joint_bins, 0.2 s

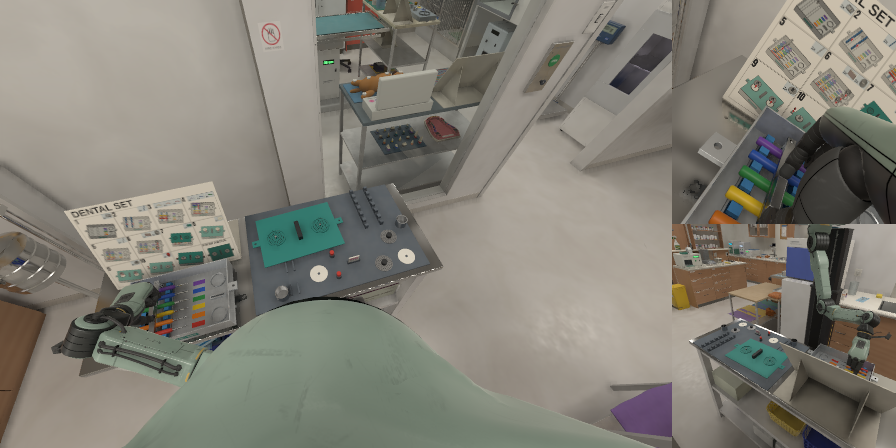R joints -70 22 84 -32 -83 58, 388 544 917, 3 5 -100, 99 17 4, 22, tips 19 28 148, 20 86 150, 8 54 76, -14 52 67. Torso joints 730. Base. Camera 102 -8 1699, 57 -6 -82, -11 -99 0

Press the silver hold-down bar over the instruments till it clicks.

128 129 134 128 122 124 64 129 123 128 128 133 129 128 127 131 128 126 130 128 128 128 128
